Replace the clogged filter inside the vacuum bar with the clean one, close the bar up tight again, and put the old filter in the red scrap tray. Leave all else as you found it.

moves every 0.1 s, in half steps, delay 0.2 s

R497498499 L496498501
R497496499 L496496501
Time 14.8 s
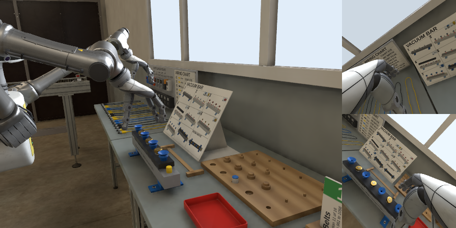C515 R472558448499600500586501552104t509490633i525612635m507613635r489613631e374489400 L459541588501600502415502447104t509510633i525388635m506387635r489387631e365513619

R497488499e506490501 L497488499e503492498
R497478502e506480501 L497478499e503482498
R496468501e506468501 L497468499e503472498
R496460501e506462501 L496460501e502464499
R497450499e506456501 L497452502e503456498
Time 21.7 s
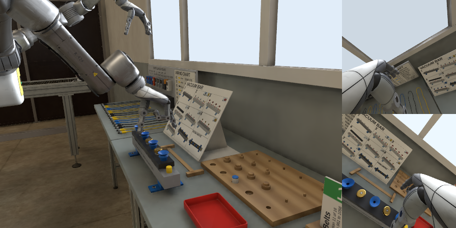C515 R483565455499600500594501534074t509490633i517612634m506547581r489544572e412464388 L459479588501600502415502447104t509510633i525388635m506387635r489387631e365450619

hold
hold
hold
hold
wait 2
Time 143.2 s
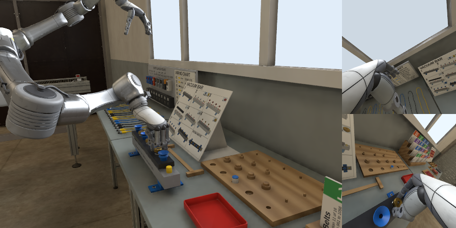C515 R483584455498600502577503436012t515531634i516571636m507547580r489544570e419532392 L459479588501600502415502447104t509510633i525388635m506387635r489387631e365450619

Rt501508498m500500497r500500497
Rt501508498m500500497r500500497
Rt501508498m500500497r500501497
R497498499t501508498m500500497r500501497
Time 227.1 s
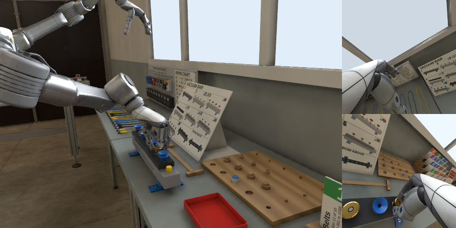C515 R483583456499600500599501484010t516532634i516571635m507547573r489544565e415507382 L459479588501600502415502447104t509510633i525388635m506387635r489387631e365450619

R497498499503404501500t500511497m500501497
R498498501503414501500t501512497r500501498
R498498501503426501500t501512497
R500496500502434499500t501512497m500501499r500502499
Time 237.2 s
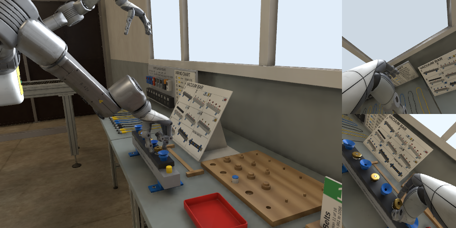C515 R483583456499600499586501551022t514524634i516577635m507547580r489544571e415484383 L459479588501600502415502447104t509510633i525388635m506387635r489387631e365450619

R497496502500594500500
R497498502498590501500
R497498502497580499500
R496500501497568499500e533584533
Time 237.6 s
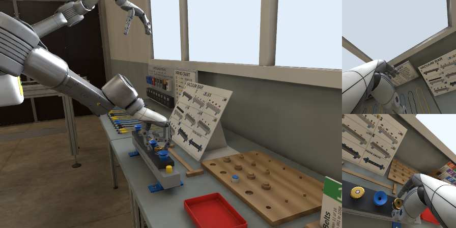C515 R483582456499600502599501489022t514524634i516577635m507547580r489544571e416501383 L459479588501600502415502447104t509510633i525388635m506387635r489387631e365450619

R494500502497554502500
R494498502497536502500
R494498502498518501500
hold
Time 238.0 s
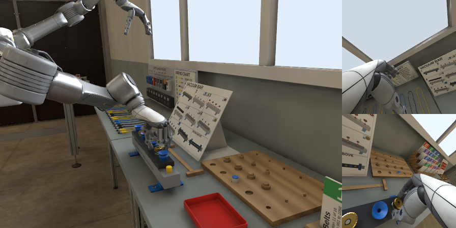C515 R483582456500600501587501452022t514524634i516577635m507547580r489544571e421513388 L459479588501600502415502447104t509510633i525388635m506387635r489387631e365450619

R497500502498500501500
hold
R498498501
Rt501503500i500498500
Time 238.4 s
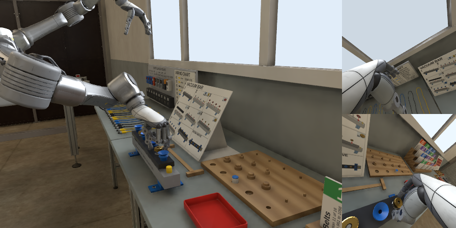C515 R483583456499600501586501449022t514524634i516577635m507547580r489544571e422515389 L459479588501600502415502447104t509510633i525388635m506387635r489387631e365450619

Rt501505500i500496500
hold
Rt501504500i500496500
Rt501503500i500496500
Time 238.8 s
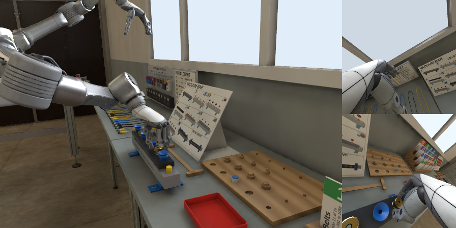C515 R483583456499600501586501449015t515529634i517574635m507547580r489544571e422515389 L459479588501600502415502447104t509510633i525388635m506387635r489387631e365450619

Rt501503500i500496500
Rt501503500i500501500
Rt500499500i500499500
Rt500503499i500494499m499500499
Rt500507498i501489497m500500497r500500497
Rt501511497i502487496m500500496
Rt501510498r500500497
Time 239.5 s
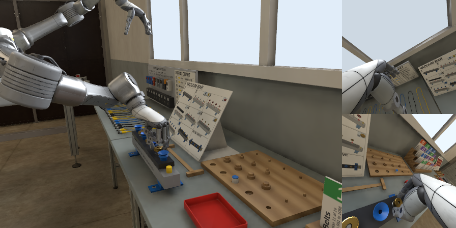C515 R483583456499600501586501449012t515531634i516572636m507547579r489544571e422515389 L459479588501600502415502447104t509510633i525388635m506387635r489387631e365450619

R496496501500494500500t500510497i501489497m500500497r500500497
R496496501500482500500t501510498m500500497r500500497
R496496501500466500500t500510497m500500497r500500497
R496498498500448500500t501510498m500500497r500501497
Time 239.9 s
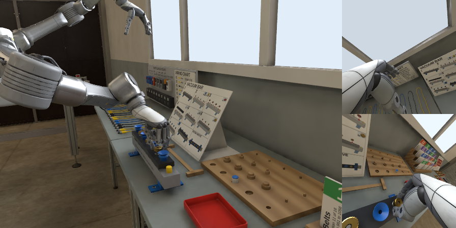C515 R483583456499600500588501452011t516532634i516571635m507547575r489544566e421513388 L459479588501600502415502447104t509510633i525388635m506387635r489387631e365450619

R497496499502432499500t501510497m500500497r500501497
R497496499502420499500t501510497m500500497r500501497e475408478
R497496499502410499500t501510497m500500497
R497496499502404499500t501510498m500501497r500501498
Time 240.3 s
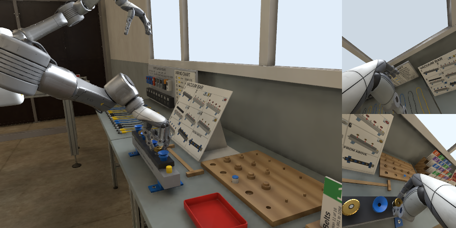C515 R483583456499600500599501489011t516532634i516570635m507548571r489545563e416499383 L459479588501600502415502447104t509510633i525388635m506387635r489387631e365450619

R496498498503408501500t501511498i502490498
R496496498503420501500t501511497r500501499
R499496498503432501500t501511497
R500496500502442499500t500511497
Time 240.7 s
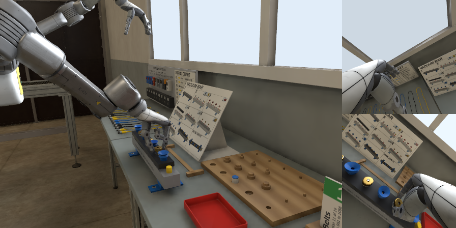C515 R483583456499600499586502551011t515532634i517570635m507548568r489546560e415483383 L459479588501600502415502447104t509510633i525388635m506387635r489387631e365450619

R500496500502450499500t501511497
R499496498502458499500t501511497
R499498498500460500500t501511497
R500498500499460498500t501511497
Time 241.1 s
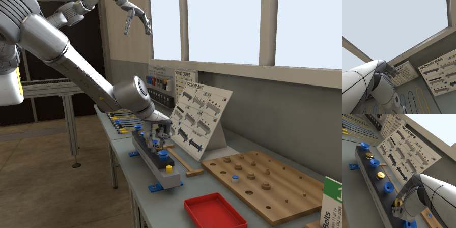C515 R483583455499600500560501580012t515531634i517569635m507548568r489546560e418478386 L459479588501600502415502447104t509510633i525388635m506387635r489387631e365450619

R499496503500462500500
R499496503500474500500
hold
hold
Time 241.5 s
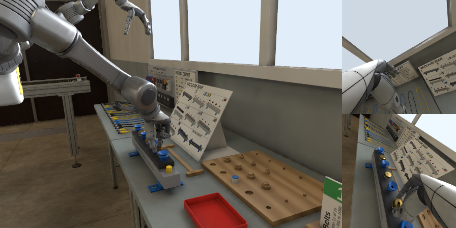C515 R483583455500600500537500593012t515531634i517569635m507548568r489546560e420480388 L459479588501600502415502447104t509510633i525388635m506387635r489387631e365450619

hold
R497498502
hold
hold
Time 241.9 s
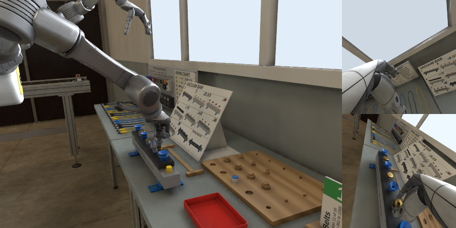C515 R483583455500600499535501594012t515530634i517569635m507548568r489546560e420480388 L459479588501600502415502447104t509510633i525388635m506387635r489387631e365450619

Rt502512497i501493498
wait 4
Rt502510498i500494498
Rt501504499i500498499
Rt500499500i500501500
hold
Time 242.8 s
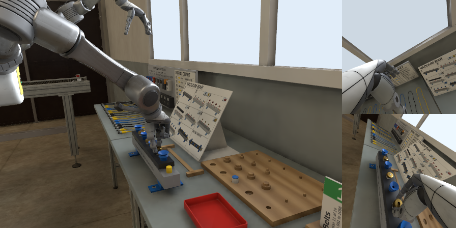C515 R482583455500600499535501594012t515530634i517569635m507548568r489546560e420480388 L459479588501600502415502447104t509510633i525388635m506387635r489387631e365450619

Rt500499500i500501500
Ri500501500
Rt500498500i500503500
Rt499496500i500505500m500499503r500499503
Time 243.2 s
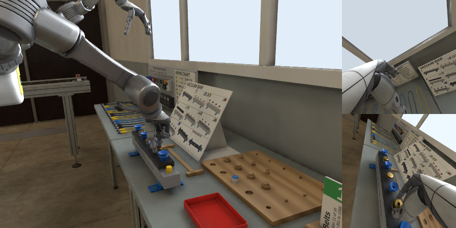C515 R483583455500600499535501594015t515528634i517570635m507548568r489546560e420480388 L459479588501600502415502447104t509510633i525388635m506387635r489387631e365450619

Rt499495500i499505500m500499507r500499506
Rt499498500m500498508r500499507
R496498501500502500500m499499508r500499506
R499498498500512500500i500501500m499500505r500499505
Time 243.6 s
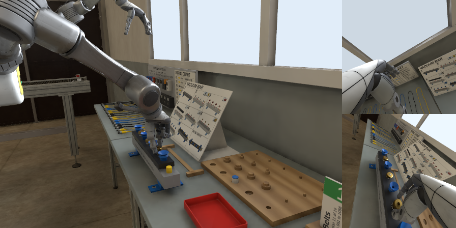C515 R483583456500600499535500594021t514524634i517575635m507547573r489545564e420480388 L459479588501600502415502447104t509510633i525388635m506387635r489387631e365450619

R501496497498526501500r500499504
R502496499500536500500m500501502
R498496501500540500500
R495498503502540499500
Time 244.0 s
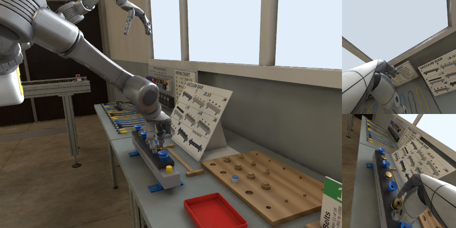C515 R483583455499600499546502589021t514524634i517577635m506547579r489544571e419478387 L459479588501600502415502447104t509510633i525388635m506387635r489387631e365450619

R493498505502542499500e486526483
R492500503501550497500
R494500499501558497500
R498498501501568497500
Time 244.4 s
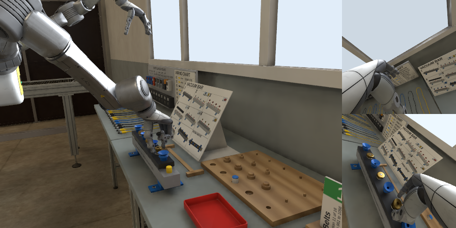C515 R483582456498600499570502572022t514524634i517577635m507547580r489544571e416481384 L459479588501600502415502447104t509510633i525388635m506387635r489387631e365450619

R498498501502582499500
R498498501502592499500
R497498499499594498500
R496498501497588499500
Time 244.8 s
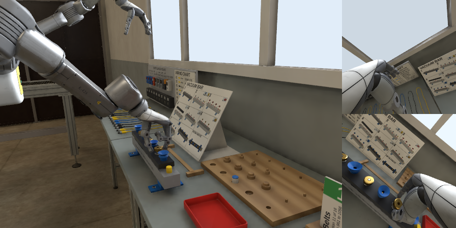C515 R483583456499600501596501527022t514524634i517577635m507547580r489544571e414493382 L459479588501600502415502447104t509510633i525388635m506387635r489387631e365450619

R496498501497580499500
R495498503498566501500e533580533
R497498502498550501500
R496498501497534502500
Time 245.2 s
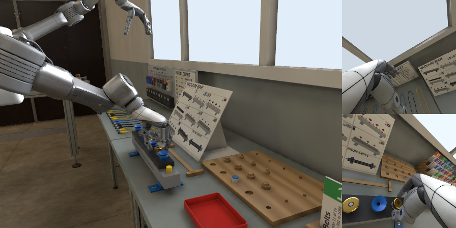C515 R483582455500600502595500468022t514524634i517577635m507547580r489544571e419511385 L459479588501600502415502447104t509510633i525388635m506387635r489387631e365450619

hold
hold
hold
Rt501503500i500498500
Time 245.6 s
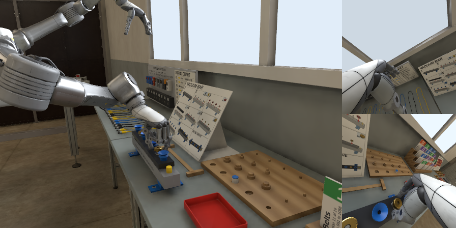C515 R483582455500600501586501450022t514524634i517577635m507547580r489544571e421516388 L459479588501600502415502447104t509510633i525388635m506387635r489387631e365450619

Rt501505500i500496500
hold
Rt501504500i500496500
Rt501504500i500496500
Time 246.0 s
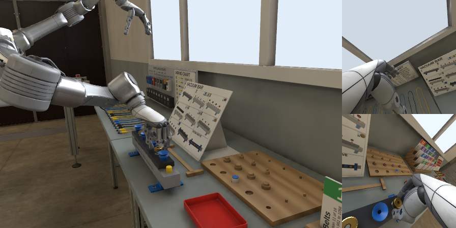C515 R483582456499600500587501450016t515528634i517574635m507547580r489544571e421516388 L459479588501600502415502447104t509510633i525388635m506387635r489387631e365450619

Ri500496500
Rt500504500i499499500
Rt500502499i500497499
Rt500506498i500493498m500500498r500500498
Rt501510497i502488497m500500496r500500497
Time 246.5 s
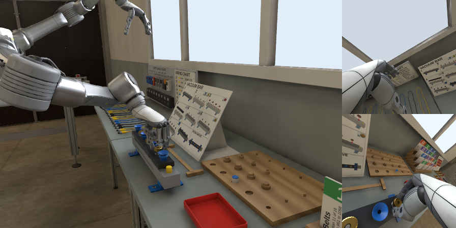C515 R483582456499600500587501450012t515532634i516572635m507547580r489544571e421516388 L459479588501600502415502447104t509510633i525388635m506387635r489387631e365450619

R497498499500494500500t500510497r500500497
R496498501500482500500t500510497m500500497r500500497
R496498501500464500500t500510498m500500497r500500497
R498498501502446499500t501510498m500500497r500500497
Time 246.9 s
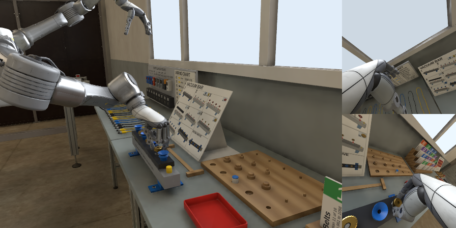C515 R483583455499600500589501455011t516532634i517570635m507547576r489544568e420514387 L459479588501600502415502447104t509510633i525388635m506387635r489387631e365450619

R497498499502430499500t501510498m500500497r500500497e473422472
R496498501502418499500t501510497m500500497r500501497
R496498501502410499500t501511497m500500497r500501497
R497498502503406501500t501510497m500500497r500501497
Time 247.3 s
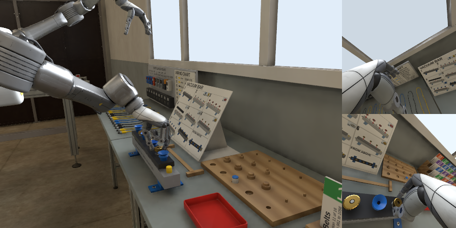C515 R483583455499600499600501499011t515532634i517570635m507547572r489544564e415499382 L459478588501600502415502447104t509510633i525388635m506387635r489387631e365450619

R498498501503410501500t501510497m500501497r500501498
R498498501503422501500t501510497
R497498499503434501500t501511498i501491498r500501499
R497498499502442499500t501511498
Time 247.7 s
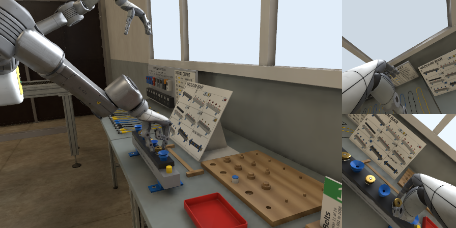C515 R483583455499600499582502557012t515531634i517569635m507548568r489546561e415484383 L459479588501600502415502447104t509510633i525388635m506387635r489387631e365450619

R500498500502452499500t501512497i501492498
R499498498500458500500t501511497
R497498499498460501500t501512497
R497498502498462501500t501511497
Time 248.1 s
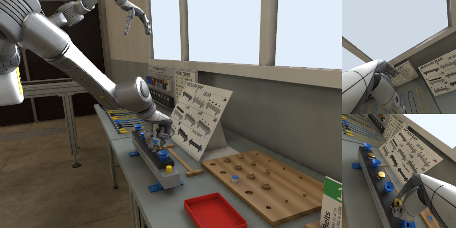C515 R483583455500600500556500583012t515531634i517569635m507548568r489546560e418478386 L459479588501600502415502447104t509510633i525388635m506387635r489387631e365450619

R495498503498464501500t501511497
R495498503500476500500t501511498
R497498502501488502500t501511498
R497498502t501511497
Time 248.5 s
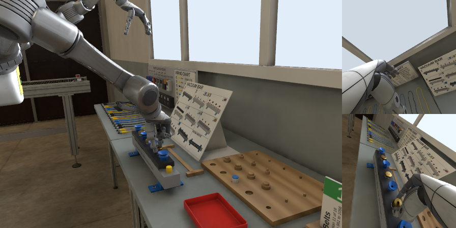C515 R483583455501600500536500593012t515531634i517569635m507548568r489546560e419480387 L459479588501600502415502447104t509510633i525388635m506387635r489387631e365450619

Rt501512497
Rt501509497i501493498
Rt500504499i500498499
Rt500500501i500501500
Rt500499500
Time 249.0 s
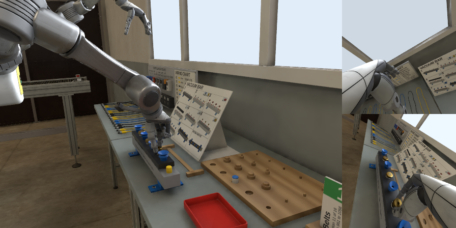C515 R483583455500600500534500594013t515530634i517570635m507548568r489546560e420480388 L459479588501600502415502447104t509510633i525388635m506387635r489387631e365450619

Ri500501500
Rt500500499i500501500
Rt500498500i500503500
Rt499495500i500505500m500499503r500499503
Rm500499506r500499506
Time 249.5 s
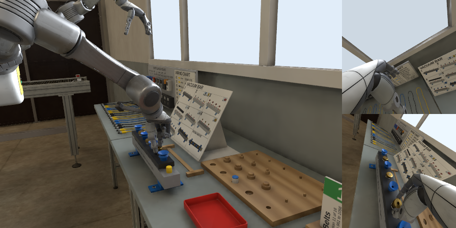C515 R483583455499600500534500594016t515528634i517572635m507548568r489546560e420480388 L459479588501600502415502447104t509510633i525388635m506387635r489387631e365450619

Rt499498500m500500506r500499506
R497498499500502500500i499501501m500500507r500499506
R497498499499514498500m500500506r500499505
R499498498497528499500m500500502r500499504
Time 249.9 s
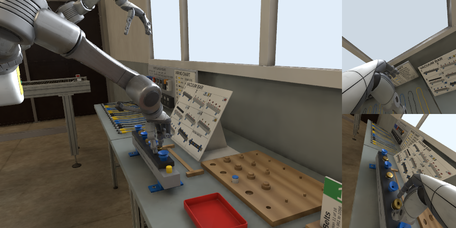C515 R483583455499600500535500594021t514524634i517576635m507548575r489545567e420480388 L459479588501600502415502447104t509510633i525388635m506387635r489387631e365450619

R497496499499536498500m500500502
R498496501502538499500m500500502
R495498503502538499500
R493500505500544500500e486526483
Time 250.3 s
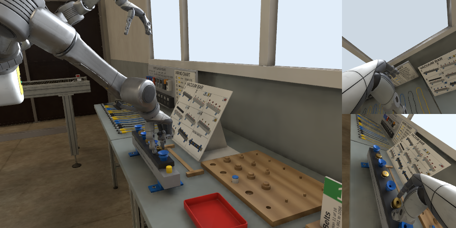C515 R483582455499600499555501584021t514524634i516577636m507547579r489544571e418478387 L459479588501600502415502447104t509510633i525388635m506387635r489387631e365450619

R492500503502552499500
R494500499502558499500
R497496499501566497500
R498496501501582497500
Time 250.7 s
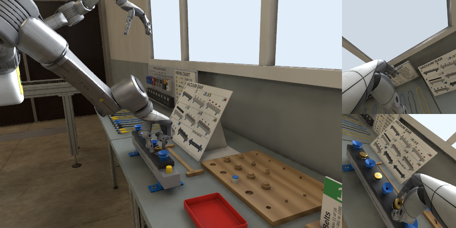C515 R483583455498600499580502560021t514524634i516576636m507547580r489544571e415482384 L459479588501600502415502447104t509510633i525388635m506387635r489387631e365450619

R498496501501592497500
R497498499500594500500
R497498499498588501500
R496500501497580499500
